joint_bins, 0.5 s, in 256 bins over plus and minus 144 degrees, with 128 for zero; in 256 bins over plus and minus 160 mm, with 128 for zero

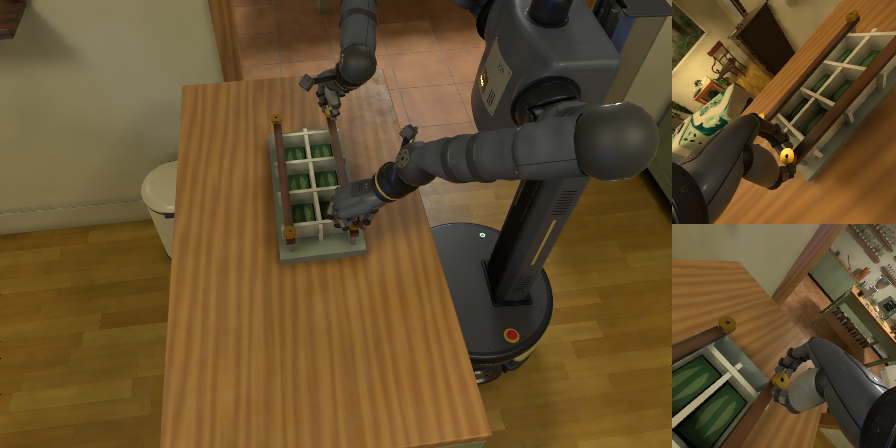R joints 117 8 -114 104 -82 100 -23, 460 -64 92, 0 -1 -100, 34 -94 1, 18, tips 15 29 124, 24 62 126, 6 62 126, -10 43 56, -22 42 51. L joints -16 133 3 136 66 -26 71, 436 267 93, 0 0 -100, -98 21 0, 18, tips 14 -28 124, 24 -62 125, 6 -61 125, -10 -43 56, -22 -42 51. Torso joints 645. Base. Camera 512 916 930, -4 -61 -79, -100 7 0

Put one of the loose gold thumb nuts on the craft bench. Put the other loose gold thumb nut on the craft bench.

130 133 128 138 116 121 113 8 128 128 128 128 128 128 128 128 128 128 128 128 128 128 128 120 128 140 130 126 106 154 7 128 128 128 128 128 128 128 128 128 128 128 128 128 128 128 129 128 128 128
